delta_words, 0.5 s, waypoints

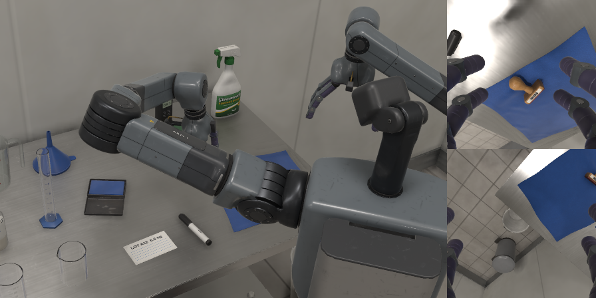R 391 988 1462, 0 100 0, -97 0 23, 151, tips 22 -87 176, 22 87 176, -22 87 176, -22 -87 176. L 23 1204 1492, 15 99 3, 25 -7 97, 86, tips 22 53 176, 22 -52 176, -22 -52 176, -22 52 176. Camera 1332, 4 61 79, 100 -7 0

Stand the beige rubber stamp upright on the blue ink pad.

R right 0 L right 53 down 21 near 11 tipnear 1 ccw 32 tipright 5 open 1t500499500i500499500m500499500r500500500
